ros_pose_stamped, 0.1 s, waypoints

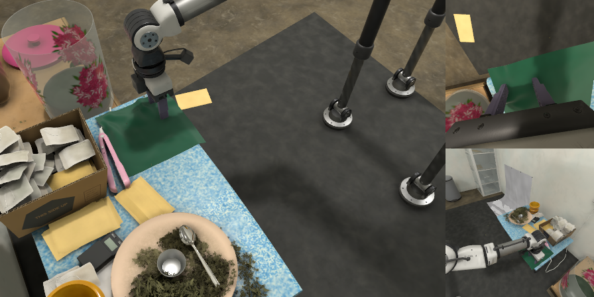R 686 -284 13, 1 0 -100, 0 100 0, 51. Camera 902 362 737, -31 -50 -81, -85 53 -1
pose: {position: {x: 0.6865, y: -0.2844, z: 0.0133}, orientation: {x: 0.001, y: 1.000, z: 0.000, w: 0.003}}
gripper: {position: 0.0508}

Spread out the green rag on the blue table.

pose: {position: {x: 0.6905, y: -0.2761, z: 0.0293}, orientation: {x: 0.001, y: 1.000, z: 0.002, w: 0.005}}
gripper: {position: 0.0408}
